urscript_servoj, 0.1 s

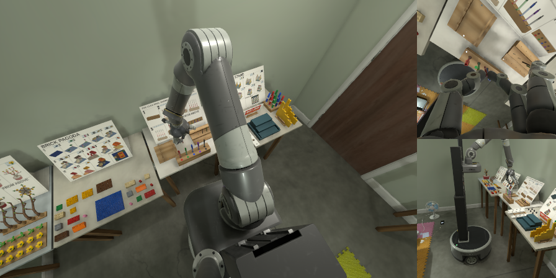R joints 0 44 16 114 -45 24 89, 556 108 1007, 10 -2 -99, 66 -74 8, 0, tips 0 -13 176, 30 102 174, 0 11 178, -30 100 175. Torso joints 987. Base. Head -20 58. Camera 5 133 1841, 50 -18 -85, -34 -94 0
servoj([-0.0030, 0.7701, 0.2719, 1.9963, -0.7798, 0.4246, 1.5499])
rq_move(254)
set_thumb([0.000, -0.013, 0.176])
set_index([0.030, 0.102, 0.174])
set_middle([0.000, 0.011, 0.178])
set_ring([-0.030, 0.100, 0.175])
set_torso([0.987])
set_base([0.000, 0.000, 0.0000])
set_head([-0.3474, 1.0128])

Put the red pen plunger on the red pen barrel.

servoj([-0.0562, 0.7556, 0.2582, 2.0271, -0.7783, 0.4070, 1.6070])
set_thumb([0.000, -0.008, 0.174])
set_index([0.030, 0.108, 0.169])
set_middle([0.000, 0.002, 0.174])
set_ring([-0.030, 0.099, 0.175])
